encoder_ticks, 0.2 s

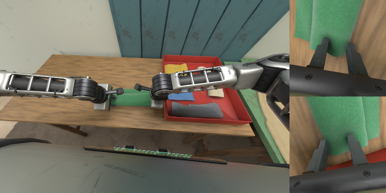R joints 74 22 -103 115 54 -78 7, 360 -20 825, 24 6 -97, 97 2 24, 35. L joints 72 61 -107 134 41 -68 -3, 341 194 826, 33 -6 -94, -94 -4 -33, 32. Torso joints 413. Base. Head 5 58. Camera 109 6 1271, 53 5 -85, 9 -100 0
2894,2297,879,3352,2664,1158,2132,35,2870,2739,835,3572,2514,1277,2014,32,413,0,0,2048,2106,2707

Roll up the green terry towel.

2888,2296,870,3363,2636,1155,2150,30,2856,2741,829,3580,2474,1276,2031,27,413,0,0,2048,2105,2707
